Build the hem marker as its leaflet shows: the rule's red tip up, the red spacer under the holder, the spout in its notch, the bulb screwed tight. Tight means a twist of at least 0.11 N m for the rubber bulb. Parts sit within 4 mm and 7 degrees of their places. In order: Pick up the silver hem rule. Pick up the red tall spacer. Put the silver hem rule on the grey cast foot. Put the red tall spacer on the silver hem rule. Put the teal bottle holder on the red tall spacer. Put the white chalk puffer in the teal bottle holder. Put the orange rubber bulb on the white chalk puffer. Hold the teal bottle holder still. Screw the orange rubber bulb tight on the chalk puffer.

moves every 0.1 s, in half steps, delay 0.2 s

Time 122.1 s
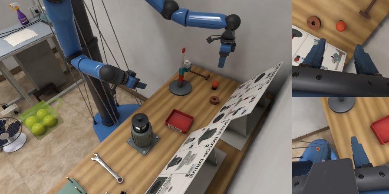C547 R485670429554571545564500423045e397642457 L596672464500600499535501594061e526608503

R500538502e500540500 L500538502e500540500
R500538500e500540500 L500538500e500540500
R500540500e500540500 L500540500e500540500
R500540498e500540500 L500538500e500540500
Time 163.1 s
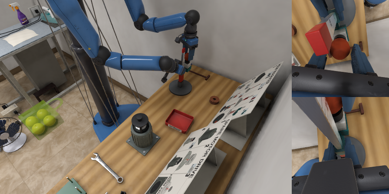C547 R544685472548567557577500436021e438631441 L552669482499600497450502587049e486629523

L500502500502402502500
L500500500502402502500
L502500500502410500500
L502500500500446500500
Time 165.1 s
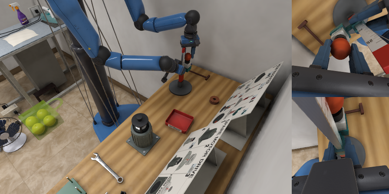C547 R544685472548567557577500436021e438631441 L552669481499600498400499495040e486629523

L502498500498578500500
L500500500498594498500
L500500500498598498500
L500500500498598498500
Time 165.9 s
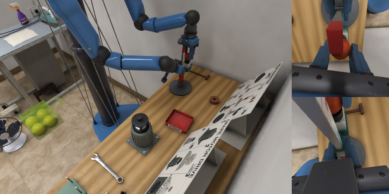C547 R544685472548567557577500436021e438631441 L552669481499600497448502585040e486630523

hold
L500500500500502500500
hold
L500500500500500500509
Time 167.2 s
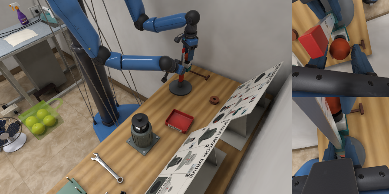C547 R544685472548567557577500436021e438631441 L551669482499600498458502591049e486629523

L498500500502402500500
L498500500502402502500
L500498500500410502500
L502498500500446500500
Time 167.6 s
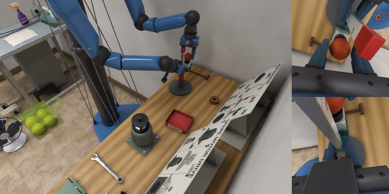C547 R544685472548567557577500436021e438631441 L552669481499600498407500538049e486629523

L500500500500482500500
L500500500
L500500500500500500497
hold
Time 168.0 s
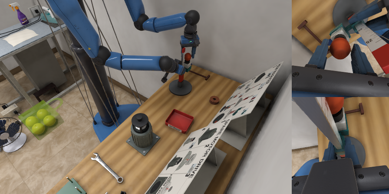C547 R544685472548567557577500436021e438631441 L552669481499600498400499495049e486630523

hold
hold
L500500500500502500497
hold
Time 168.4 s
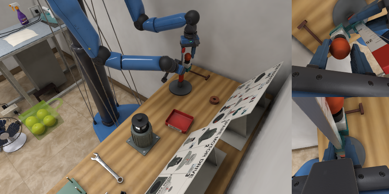C547 R544685472548567557577500436021e438631441 L552669481499600498400499495046e486630523

L500500500500500500497
hold
L500500500500500500497
hold
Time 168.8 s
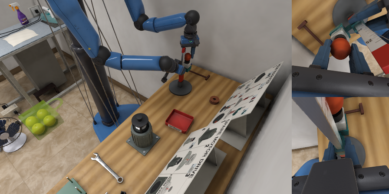C547 R544685472548567557577500436021e438631441 L552669481499600498400499496040e486630523

L500500500500504500497
L500500500500532500500
L500502500500564500500
L500502500498576498500
L500502500498578498500
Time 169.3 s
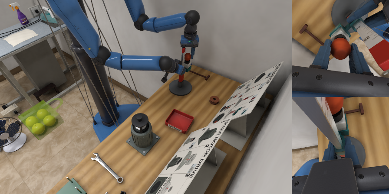C547 R544685472548567557577500436021e438631441 L552669481499600498401499513040e486630523

L500502500500578500500
L500500500500574500500
L500500500498546500500
hold
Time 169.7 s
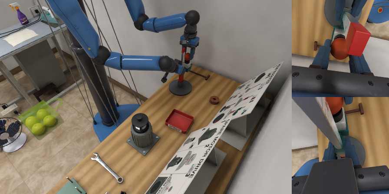C547 R544685472548567557576500436021e438631441 L552669481499600498425500566041e486629523

L498500500500504500500
hold
hold
L500500500500500500500
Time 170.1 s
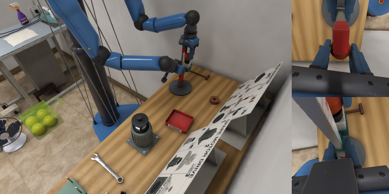C547 R544685472548567557576500436021e438631441 L551669481499600497435501576040e486630523

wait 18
L500500500500504500496
L500500500500516500500
L500502500500530500500
L500500500500536500500
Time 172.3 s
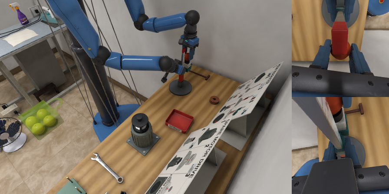C547 R544685472548567557576500436021e438631441 L551669481499600497437501577040e486630523

L500500500500534500500
L500500500500522500500
L500500500500510500500
hold
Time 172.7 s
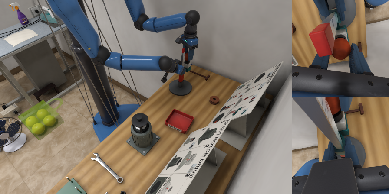C547 R544685472548567557576500435021e437631441 L551669481499600498457502590040e486629523

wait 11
R500502500500500500529 L500500500500502500516
hold
hold
hold
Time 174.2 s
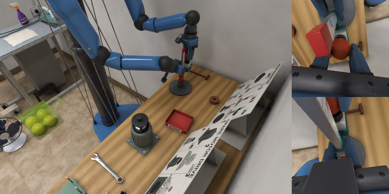C547 R544685472548567557576500435021e437631441 L551669481499600498458502591040e486629523

hold
hold
hold
hold
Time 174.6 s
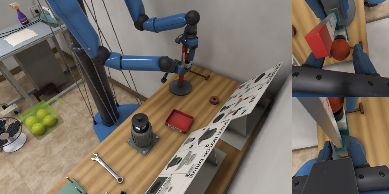C547 R544686472548567557576500435047e437631441 L551670481499600498459502591056e486629523

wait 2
R493490491 L512494505
R486478482500500500507 L525490509500500500505
R477468473 L539484514
R469464467500500500513 L548480517500500500510
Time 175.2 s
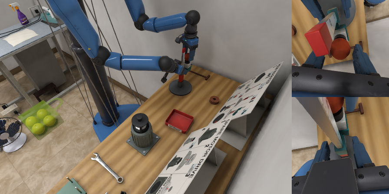C547 R544685472548567557576500435050e437631441 L552669482499600498459502591056e487629523

R464466462500502500500 L553480512
R458472459500506500507 L556482504500500498515
R454478459500508500500 L559482498
R452482461500508500506 L559480492502500498506
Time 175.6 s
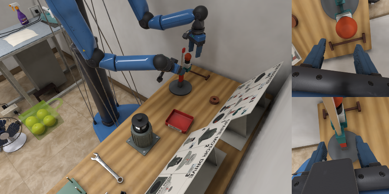C547 R536677463549567556575500434070e426633440 L564665485498600497459502591071e497625520

R452482461500508500500 L560480488
R454482463500508500504 L558484488502500498503
R461486472 L547486491
R470490481502504500500 L533490492500500498500
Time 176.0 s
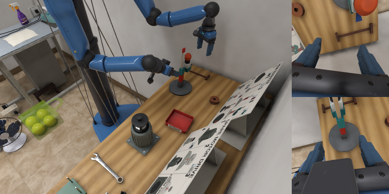C547 R526673455552567553571500430077e417634441 L576661483499600498459501591077e506620517

R485494490 L517494496
R496498498 L504498500500500498500
hold
L498500500
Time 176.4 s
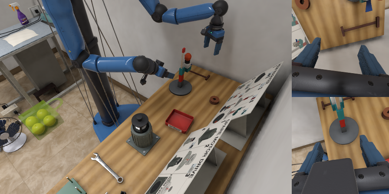C547 R520670451554567552569500428081e411634442 L584659481500600499459501591080e513615514

hold
hold
hold
hold
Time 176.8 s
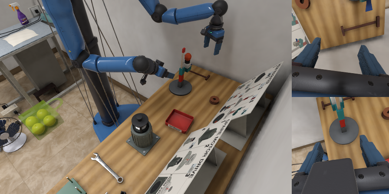C547 R520670451554567552569500428081e411634442 L584659481501600499459501591080e512615515

hold
hold
hold
hold
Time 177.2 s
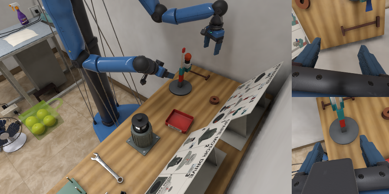C547 R520670451554567552569500428081e411634442 L584659481501600499459501591080e512615515

hold
hold
hold
hold
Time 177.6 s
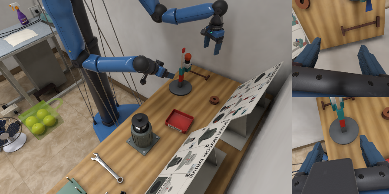C547 R520670451554567552569500428081e411634442 L584659481501600499459501591080e512615515

done
